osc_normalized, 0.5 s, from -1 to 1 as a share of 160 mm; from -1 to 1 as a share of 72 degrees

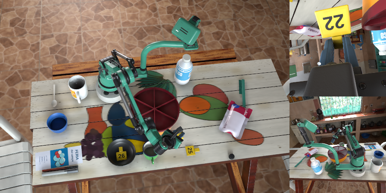R 309 259 115, -53 58 -63, -73 -68 -1, 15. Camera 801 11 1300, -50 10 -86, 14 99 3

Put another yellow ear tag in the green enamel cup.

[0.160, -0.624, 0.083, 0.036, 0.039, -0.156, 0.99]
